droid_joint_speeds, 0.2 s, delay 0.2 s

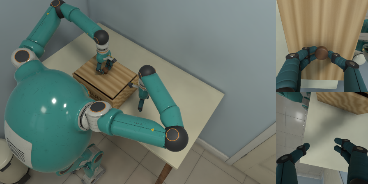R joints 99 107 -60 141 113 -88 40, 313 -295 192, 1 0 -100, 94 33 1, 65, tips 0 -42 145, 12 41 146, -12 41 146. L joints 122 46 -77 117 -74 85 -84, 365 10 176, 0 -1 -100, -100 2 0, 25, tips 0 22 145, 12 -21 146, -12 -20 146. Torso joints 423. Base. Camera -207 -582 1135, 48 30 -82, 60 -80 6

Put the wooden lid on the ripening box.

[0.00, 0.01, 0.00, 0.00, 0.00, 0.00, -0.01, 0.48, 0.000, 0.000, 0.000, 0.000, 0.000, 0.000, 0.000, 0.000, 0.000, -0.03, -0.03, -0.02, 0.00, -0.05, -0.02, 0.02, 0.91, 0.000, 0.000, 0.000, 0.000, 0.000, 0.000, 0.000, 0.000, 0.000, 0.000, 0.000, 0.000, 0.00]
